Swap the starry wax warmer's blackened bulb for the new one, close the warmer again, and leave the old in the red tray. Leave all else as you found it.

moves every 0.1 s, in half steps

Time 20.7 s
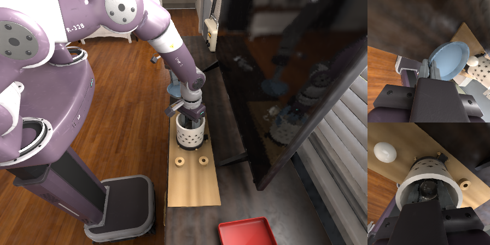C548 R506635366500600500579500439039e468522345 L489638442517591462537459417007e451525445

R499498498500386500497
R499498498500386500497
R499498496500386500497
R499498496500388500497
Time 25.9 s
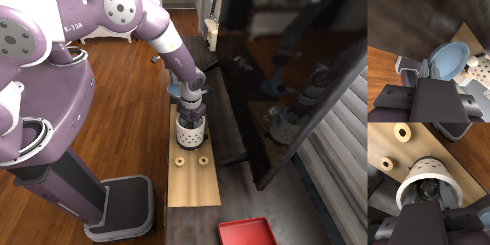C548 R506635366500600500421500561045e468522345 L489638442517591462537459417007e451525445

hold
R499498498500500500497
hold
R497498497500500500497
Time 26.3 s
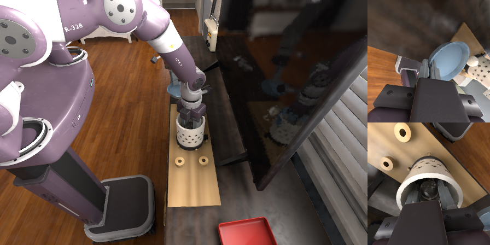C548 R506635366500600500421500561040e468522345 L489638442517591462537458417007e451525445

hold
R499498498500500500497
hold
R499498498500500500497
R499498498500492500497
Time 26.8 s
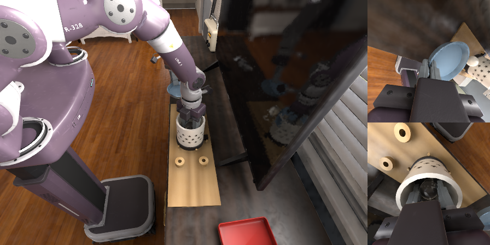C548 R506635366500600500421500561039e468522345 L489638442517591462537459417007e451525445

R499498498500452500497
R499498498500412500497
R499498498500392500497
R499498498500386500497
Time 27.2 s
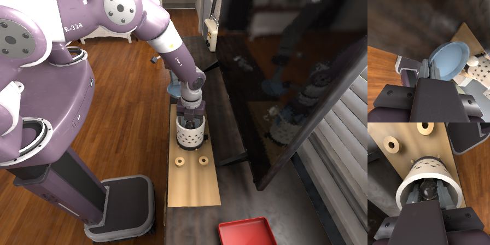C548 R506635366500600500401500512039e468522345 L489638442517591462537458417007e451525445

R497498497500386500497
R497498497500386500497
R499498498500388500497
R499498498500386500497
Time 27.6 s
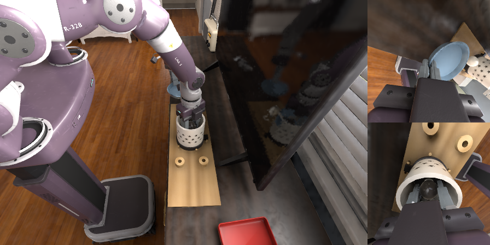C548 R506635366500600500424500434039e468522345 L489638442517591462537459417007e451525445

R499498498500386500500
R499498498500386500500
R499498498500388500500
R499498498500388500500
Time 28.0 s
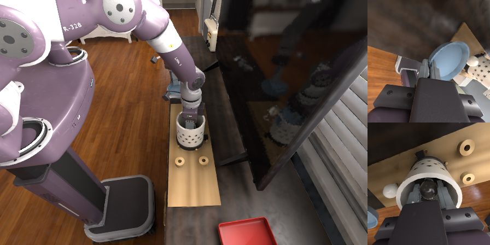C548 R505635366500600500498500400039e468522345 L489638442517591462537459417007e451525445

R499500498500388500500
R499500498500386500500
R499500498500386500500
R499500498500386500500
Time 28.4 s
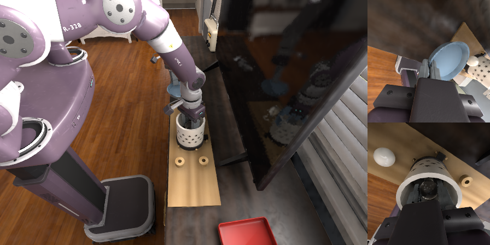C548 R506635366500600500573500432039e468522345 L489638442517591462537459417007e451525445

R499500498500388500500
R499500498500388500500
R499500498501386498500
R499500498501386498500
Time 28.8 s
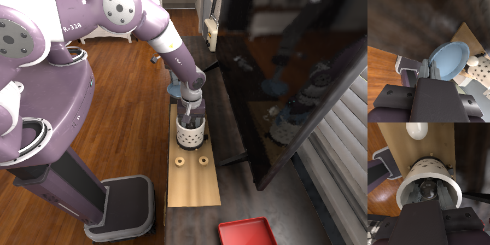C548 R506635366500600500600500498039e468522345 L489638442517591462537458417007e452525445

R497500497500388500500
R497500497500388500500
R497500497501386498500
R497500497501386498500
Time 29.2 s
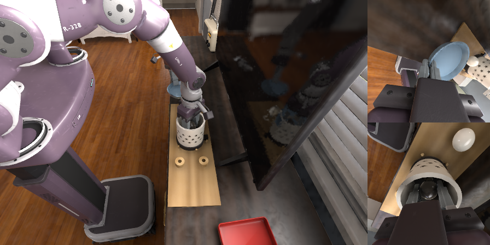C548 R506635366500600500561500579039e468522345 L489638442517591462537459417007e451525445

R499500498500388500500
R499500498500396500500
R499500498500432500500
hold
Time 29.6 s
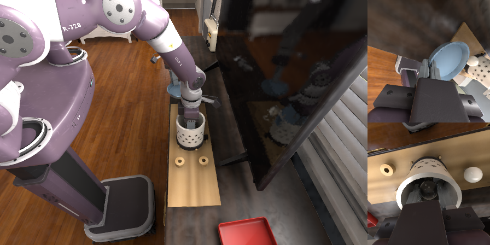C548 R506635366500600500495500600039e468522345 L489638442517591462537458417007e451525445

hold
hold
R499500498501500498514
R499500498501500498512
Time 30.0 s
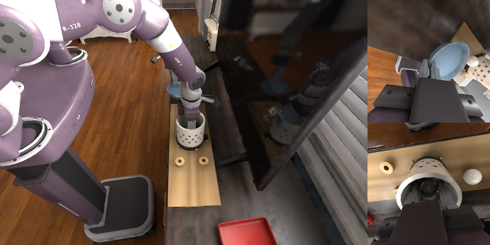C548 R506635366500600500493500600052e467522345 L489638442517591462537458417007e452525445

hold
R499498498500502500500
R497498497500526500500
R496498499500570500500
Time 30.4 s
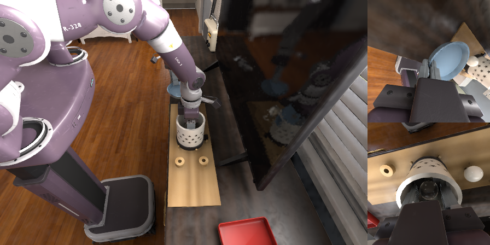C548 R506635366500600500500500600051e467522345 L489638442517591462537459417007e451525445

R496498499500602500500
R499498498500612500500
R499498498500612500500
R499498498500614500500
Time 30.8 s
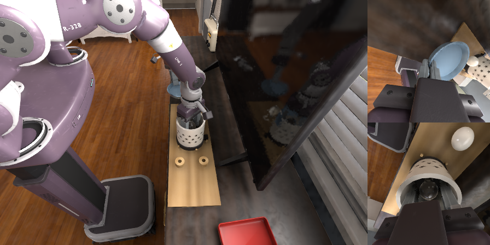C548 R506635366500600500578500563051e467522345 L489638442517591462537459417007e451525445

R499498498500614500500
R499498498500612500500
R499498498501612498500
R499498498501614498500
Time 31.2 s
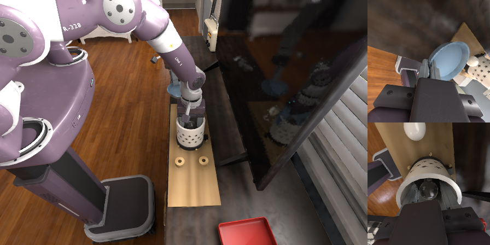C548 R506635366500600500599499484051e467522345 L489638442517591462537459417007e451525445

R497498497502614501500
R497498497502612501500
R497498497500612500500
R497500497500612500500
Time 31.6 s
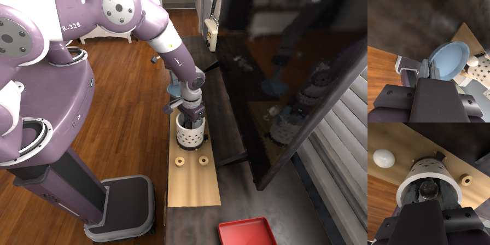C548 R505635366500600500555500416051e467522345 L489638442517591462537459417007e451525445

R497500497500614500500
R499498498500614500500
R501496498502612501500
R501498498502612501500
